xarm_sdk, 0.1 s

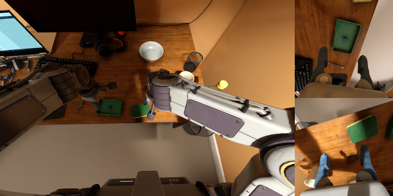R 366 -38 875, 0 0 -100, 0 100 0, 72. L 385 204 883, 0 0 -100, -99 13 0, 72. Base. Camera 216 -1 1312, 36 -1 -93, -2 -100 0
right.set_servo_cartesian([365.8, -37.5, 874.7, 180.0, 0.0, -180.0])
right.set_gripper_position(850)
left.set_servo_cartesian([385.2, 203.6, 882.8, -179.8, -0.1, -97.7])
left.set_gripper_position(846)
base.move(0.0, 0.0, 0.0)

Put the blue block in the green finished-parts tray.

finish()
